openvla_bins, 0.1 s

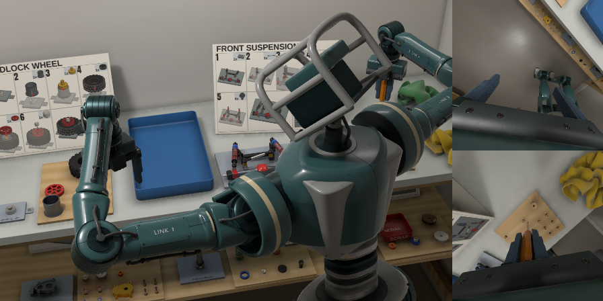R 487 -172 1987, 3 82 57, 88 24 -40, 20. L -252 85 1458, 4 81 58, 79 -38 49, 110. Base. Camera 1213, -3 -81 -58

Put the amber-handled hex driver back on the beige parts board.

137 129 133 127 112 117 35 128 128 128 128 128 128 255 128 128 128
